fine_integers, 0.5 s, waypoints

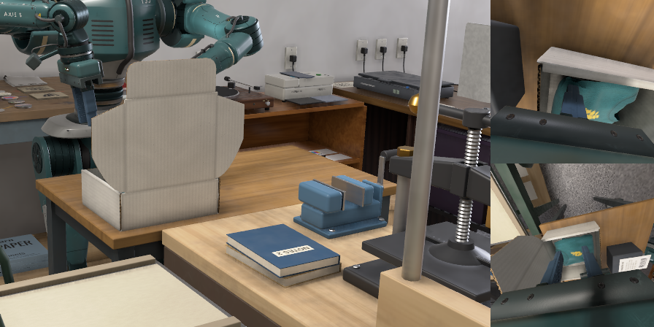R 491 -271 213, 5 15 -99, -100 3 -5, 36. L 460 -82 33, 10 -11 -99, 99 -4 10, 0. Base. Camera 1926 -918 561, -78 57 -27, 58 81 4
49068,-27112,21309,-20936,21457,1041,3621,46012,-8174,3276,21680,20706,-78,0,0,0,0

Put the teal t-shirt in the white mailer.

51863,-32311,23625,-20796,21398,1998,4027,45540,-8175,3302,21674,20687,-75,1500,0,-14,-2
